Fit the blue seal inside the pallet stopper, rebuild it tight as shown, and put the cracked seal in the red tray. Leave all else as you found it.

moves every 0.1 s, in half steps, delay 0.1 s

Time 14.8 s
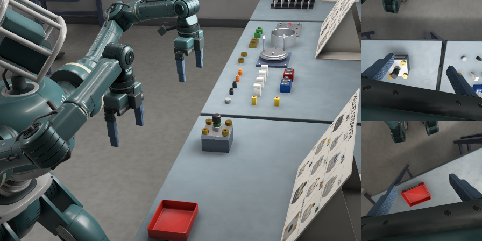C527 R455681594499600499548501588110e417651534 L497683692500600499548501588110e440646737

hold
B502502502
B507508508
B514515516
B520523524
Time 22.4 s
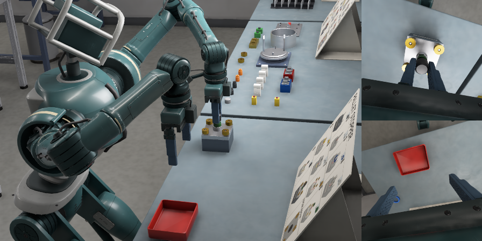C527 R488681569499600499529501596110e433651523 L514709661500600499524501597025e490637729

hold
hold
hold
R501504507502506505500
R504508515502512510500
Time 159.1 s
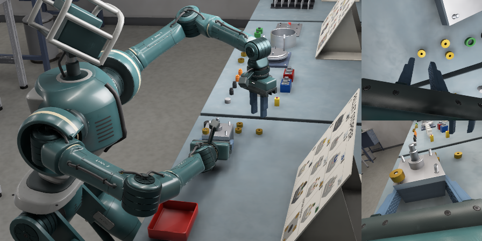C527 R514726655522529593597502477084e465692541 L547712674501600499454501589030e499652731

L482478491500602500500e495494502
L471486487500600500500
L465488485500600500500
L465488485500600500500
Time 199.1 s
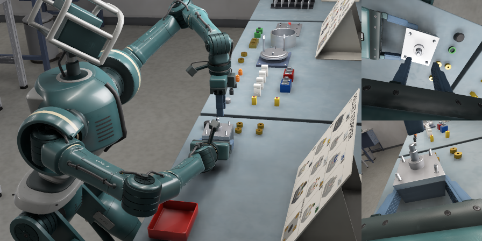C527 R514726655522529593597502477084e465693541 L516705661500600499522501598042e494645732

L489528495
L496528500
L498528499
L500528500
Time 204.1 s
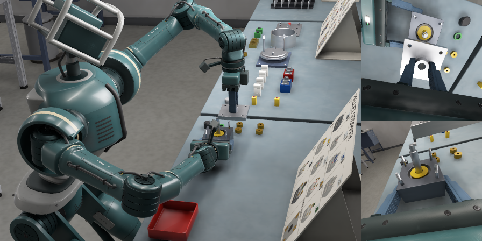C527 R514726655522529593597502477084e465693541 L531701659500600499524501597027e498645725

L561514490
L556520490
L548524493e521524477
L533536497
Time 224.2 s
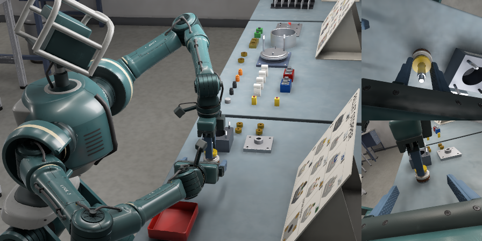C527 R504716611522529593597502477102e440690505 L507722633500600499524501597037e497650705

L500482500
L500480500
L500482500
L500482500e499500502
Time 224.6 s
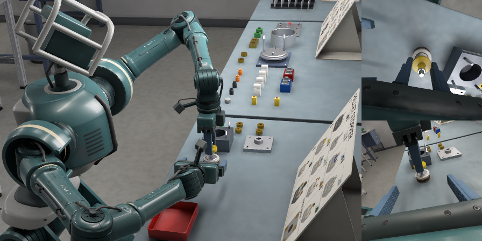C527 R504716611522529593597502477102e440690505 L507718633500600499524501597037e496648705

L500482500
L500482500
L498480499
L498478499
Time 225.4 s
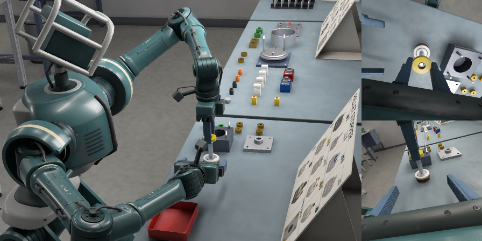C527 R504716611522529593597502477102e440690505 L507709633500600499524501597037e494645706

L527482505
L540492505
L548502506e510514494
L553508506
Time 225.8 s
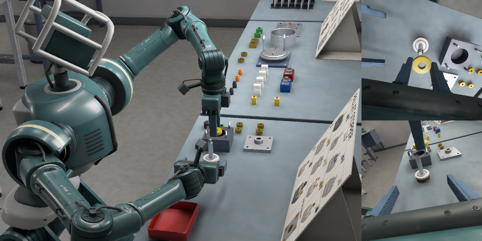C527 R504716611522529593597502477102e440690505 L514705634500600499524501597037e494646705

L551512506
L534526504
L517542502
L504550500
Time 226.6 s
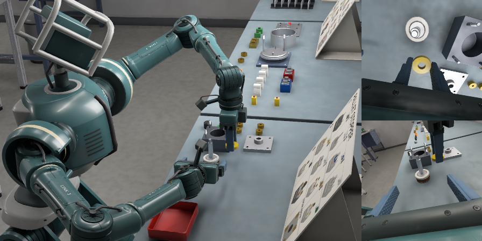C527 R504716611522529593597502477102e440690505 L523722635500600499524501597037e499654704

L500542500
L499530497e503496490
L501518498
L501508498
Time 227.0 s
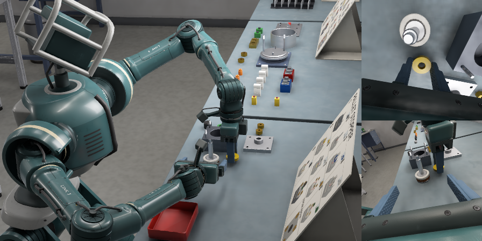C527 R504716611522529593597502477102e440690505 L523730635500600499524501597037e499655703

L500506500
hold
hold
L500500500
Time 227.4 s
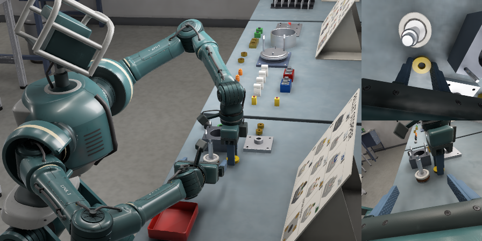C527 R504716611522529593597502477102e440690505 L523731635500600499524501597037e500655703

hold
L500500500500500500514
L500500500500500500510
hold
hold
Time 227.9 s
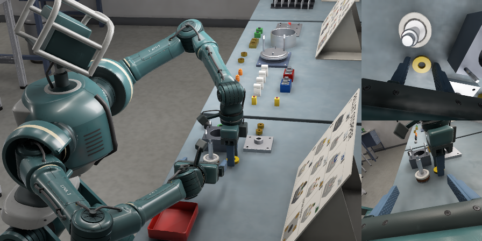C527 R504716611522529593597502477102e440690505 L523731635500600499524501597047e500655703

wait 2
L500494500
L500486500
L500476500
L498472499500500500511
L495470497
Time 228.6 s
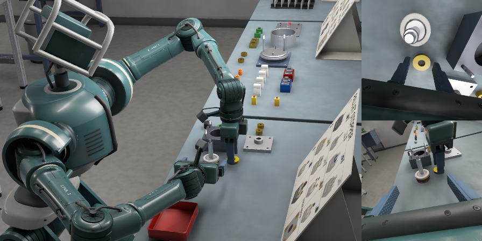C527 R504716611522529593597502477102e440690505 L523727635500600499524501597047e499653703

L487472495
L472482493
L462490492
L459496493
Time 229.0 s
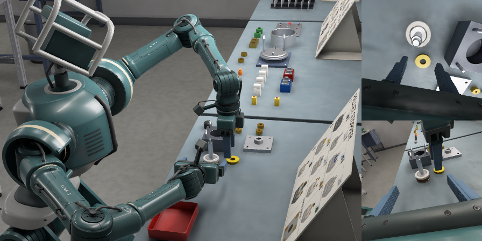C527 R504716611522529593597502477102e440690505 L519722634500600499524501597058e497650703

L459498493
L460502495
L462506499
L475512501
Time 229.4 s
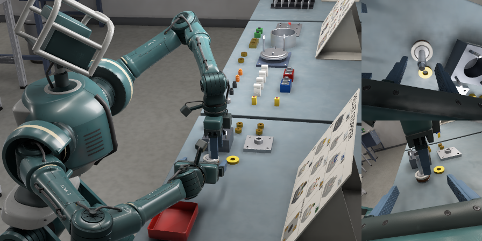C527 R504716611522529593597502477102e440690505 L510722633500600499524501597058e496648704

L488516501
L496518500
L498516499
L500514500
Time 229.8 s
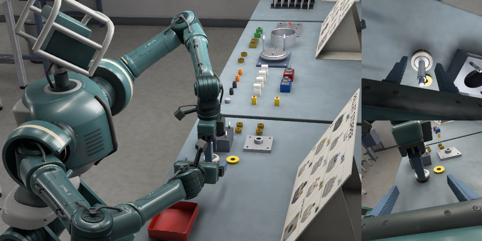C527 R504716611522529593597502477102e440690505 L507725633500600499524501597058e497649703

L500510500
hold
hold
hold
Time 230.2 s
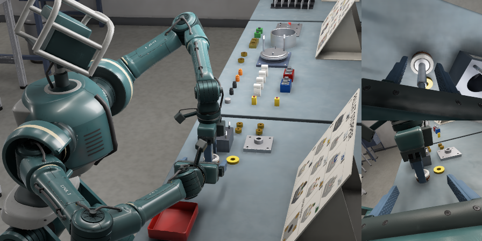C527 R504716611522529593597502477102e440690505 L507727633500600499524501597058e497649703

L502500501500500500495
L504500502500500500460
L503500504500500500460
L501500503500500500460
L500500500500500500490
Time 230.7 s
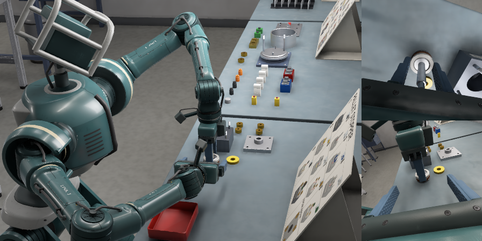C527 R504716611522529593597502477102e440690505 L508727633500600499524501597046e497649704

L500500500500500500490
L500500500500500500490
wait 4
L500498500
L500496500
L500494500
L500492500
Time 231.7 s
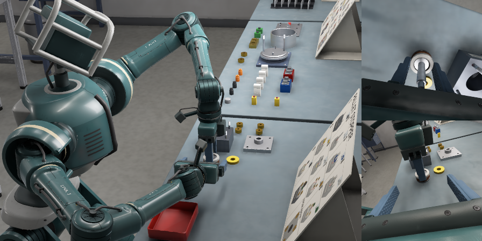C527 R504716611522529593597502477102e440690505 L508726633500600499524501597046e497649704

L500492500
L500492500
L500492500
L500494500
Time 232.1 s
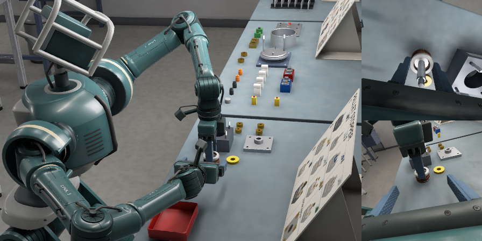C527 R504716611522529593597502477102e440690505 L508725633500600499524501597046e496648704

hold
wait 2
R498498499495494502460 L498494499
R496496498487488503460 L498486499
R494492499481482502460 L500476500
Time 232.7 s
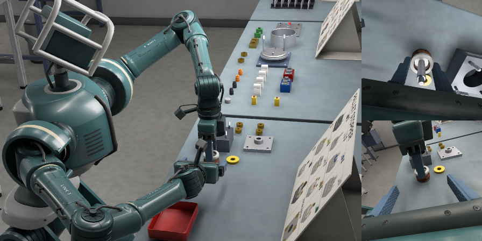C527 R504716611519532593598502480097e442687506 L508723633500600499524501597046e496647704

R492490498479478503466 L502470501e496496504
R493490496476476503500 L500470500
R494490495474476503500 L500470500
R494490495473476500500 L500468500
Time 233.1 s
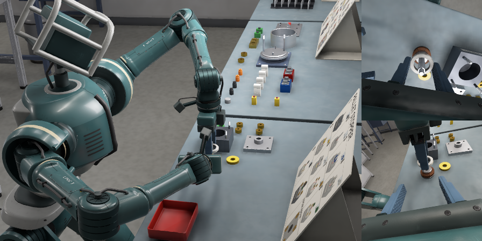C527 R502714610503548588600502496061e447678510 L508717633500600499524501597046e494646705

R494490495474474498500 L500464500
R495490493474474498500 L500460500
R495488493472476497500 L502456505
R495488493473476495500 L506464528
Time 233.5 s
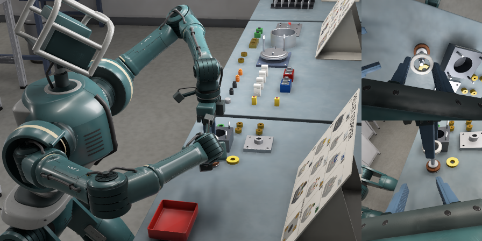C527 R501711609487564576599502515058e453670516 L508709633500600499524501597046e492642706

R496490494476476495500 L513474554e484508546
R496490494477474493500 L519488573
R497490492475474492500 L522496581
R497488492476476490500e513460536 L521500582
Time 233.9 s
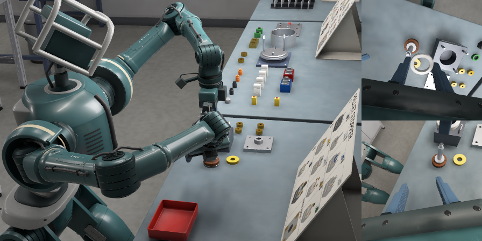C527 R500709607478578559594502533058e457662524 L511704646500600498524502597046e487646719

R498488495477476488500 L520500584
R499486497477476488500 L520502584
R502486496477476488500 L518502581e471536553
R504488500478476486500 L515502568
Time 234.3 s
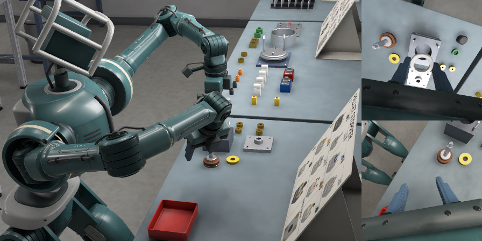C527 R500706606476589539587501550058e460655531 L516704665500600498524502597046e480653732

R504490506479476485500 L510502547
R505490521481476484500 L506500523
R511492535481476484500
R516496548483478485500
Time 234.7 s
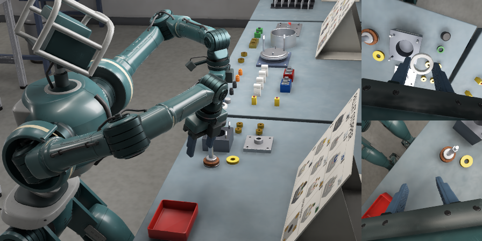C527 R501703609481596520576501565058e463649542 L518704673500600499524501597046e478655735

R518498558487482487500 L500500500
R518498563487482487500
R519500561488482485500e510486577
R519504559489482486500
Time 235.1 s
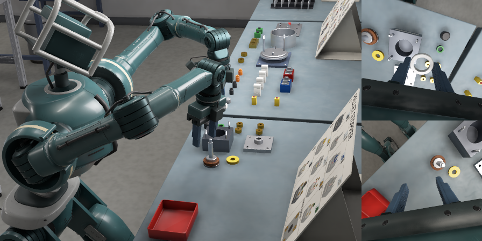C527 R505703622489599507565502576058e466646558 L518704673500600499524501597046e478655735

R518510554489484486500
R513526540492488489500
R508540524497494492500
R506548510
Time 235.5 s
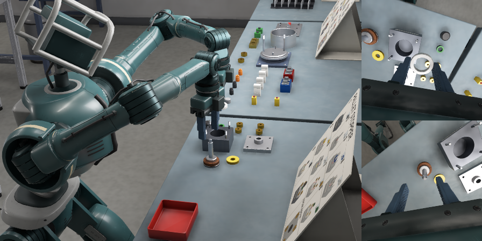C527 R508707632498600499557502582058e468648569 L517704673500600499524501597046e478655735

R502546501
R499546497500500500500
R499544497
R500540500
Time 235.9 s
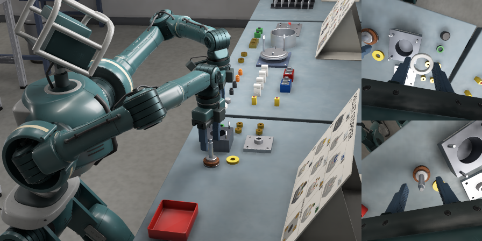C527 R509717632499600499557501582058e470652569 L518704673500600499524501597046e478655735

R499534502
R499528502
R499522502e503504504
R500520500
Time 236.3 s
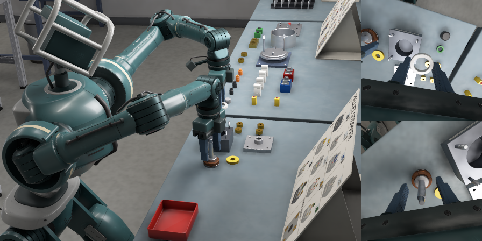C527 R509724633499600499557501582058e471655569 L518704673500600499524501597046e478655735

R499518497
R501516498
R501510498
R500506500
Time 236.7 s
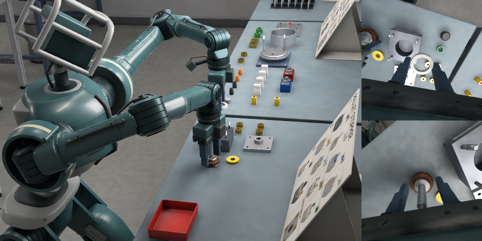C527 R509728632499600499557501582058e472656569 L518704673500600499524501597046e478655735

hold
hold
hold
R500498500500500500460
R500500500500500500460
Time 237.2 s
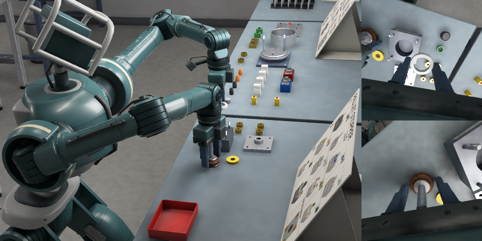C527 R509729632499600499557501582058e472656569 L518704673500600499524501597046e478655735

R500500500500500500460
R500500500500500500460
R500500500500500500490
R500500500500500500490
R500500500500500500490
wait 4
R500498500
hold
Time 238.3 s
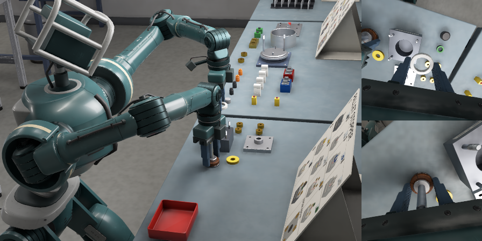C527 R509728633499600499557501582046e472656569 L518704673500600499524501597046e478655735

R500496500
R500494500
R500494500
R500494500
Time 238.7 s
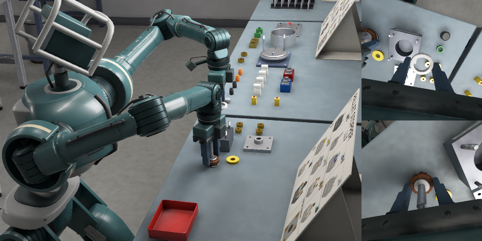C527 R509727633499600499557501582046e471656569 L518704673500600499524501597046e478655735

hold
R500496500
hold
hold
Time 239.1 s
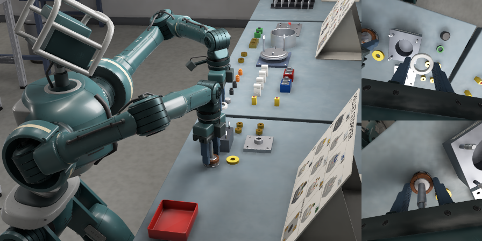C527 R509727632499600499557501582046e471655569 L518704673500600499524501597046e478655735

hold
R500498500
R500494500
R500488500
R500482500
R501476498
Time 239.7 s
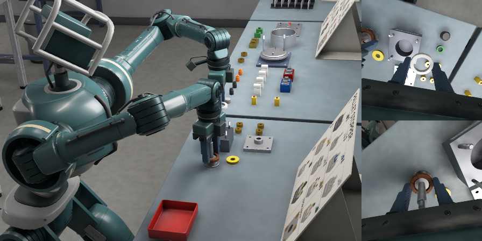C527 R509725633499600499557501582046e471654569 L518704673500600499524501597046e478655735

R501468498
R500462500
R500460500
R500458500
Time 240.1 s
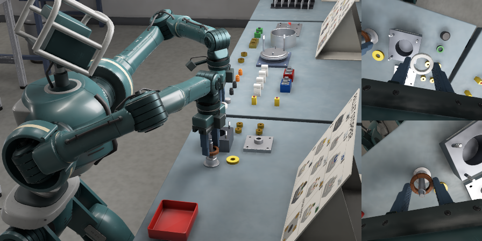C527 R509717632499600499557501582046e470651568 L518704673500600499524501597046e478655735

R500456500
R500456500
R498456495
R487468469e485474472
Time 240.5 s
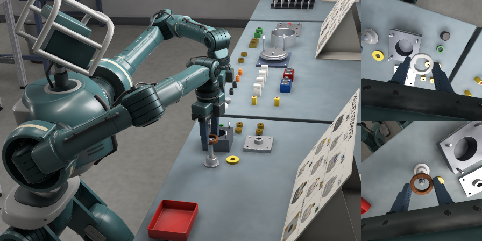C527 R509707632499600499557501582046e468647568 L518704673500600499524501597046e478655735

R476480441
R468494421
R464504412
R462508407
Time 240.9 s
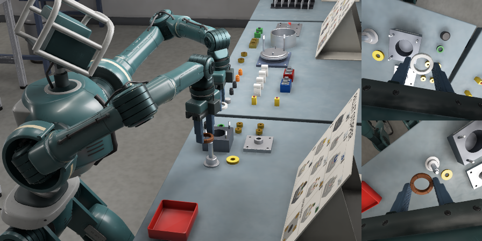C527 R503704619500600500557500582046e463643551 L518704673500600499524501597046e478655735

R465508406e462494411
R467510405
R466514407
R462514407
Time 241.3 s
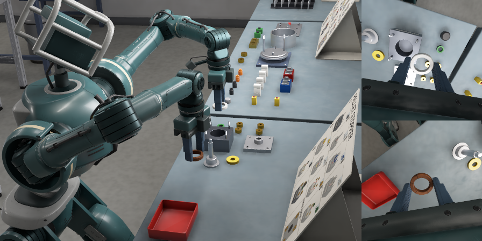C527 R495706598500600500557500582046e454643532 L518704673500600499524501597046e478656735

R459512408e443508422
R461510409
R465510410
R465512410
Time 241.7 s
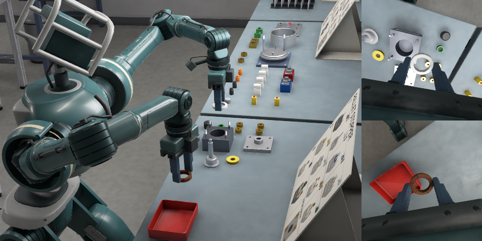C527 R486709578500600500557500582046e440647515 L518704673500600499524501597046e478655736

R465516418e436522445
R478530446
R492546476
R499554493
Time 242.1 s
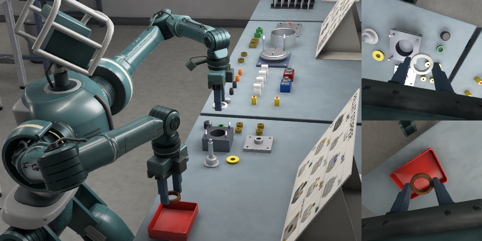C527 R480714563499600500557501582046e431652506 L517704673500600499524501597046e478655736

R501552498
R500546500
R500538500
R500526500
